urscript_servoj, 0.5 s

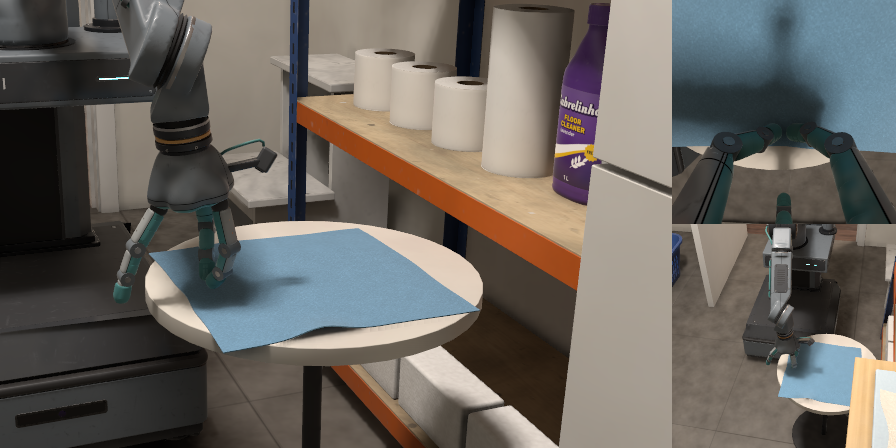R joints -8 68 70 -2 49 14, 667 119 491, -1 13 -99, 89 -45 -7, 62, tips 0 -11 147, 10 6 146, -81 47 141. Torso joints 272. Camera 1645 -152 896, -87 38 -32, 39 92 3
servoj([-0.1404, 1.1905, 1.2149, -0.0299, 0.8578, 0.2451])
rq_move(145)
set_thumb([0.000, -0.011, 0.147])
set_index([0.010, 0.006, 0.146])
set_middle([-0.081, 0.047, 0.141])
set_torso([0.272])

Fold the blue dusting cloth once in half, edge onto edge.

servoj([-0.1226, 1.2144, 1.2204, 0.0232, 0.8215, 0.2220])
rq_move(146)
set_index([0.010, 0.005, 0.146])
